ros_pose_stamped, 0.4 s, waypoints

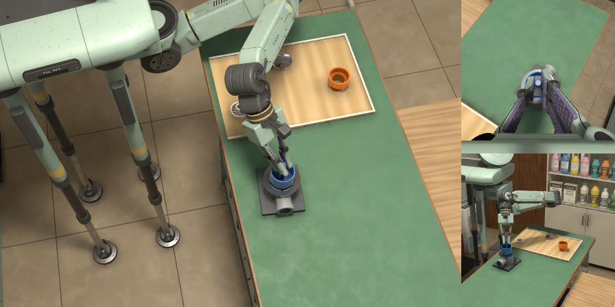R 419 -438 150, 22 -50 -84, -92 -40 0, 11. Camera 119 -1011 1423, 13 44 -89, 95 -31 -1
pose: {position: {x: 0.4188, y: -0.4383, z: 0.1497}, orientation: {x: 0.803, y: -0.524, z: 0.238, w: 0.154}}
gripper: {position: 0.0109}

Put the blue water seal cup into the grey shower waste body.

pose: {position: {x: 0.4189, y: -0.4382, z: 0.1213}, orientation: {x: 0.803, y: -0.524, z: 0.238, w: 0.155}}
gripper: {position: 0.0003}
